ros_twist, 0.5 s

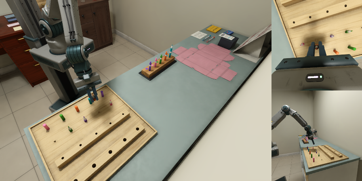R 565 -264 117, 29 -18 -94, -51 -86 0, 13. Camera 942 -566 657, -30 61 -73, 89 46 2

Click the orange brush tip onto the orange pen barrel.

twist: {linear: {x: 0.073, y: 0.233, z: 0.015}, angular: {x: 0.00, y: -0.01, z: 0.46}}
gripper: {position: 0.000}
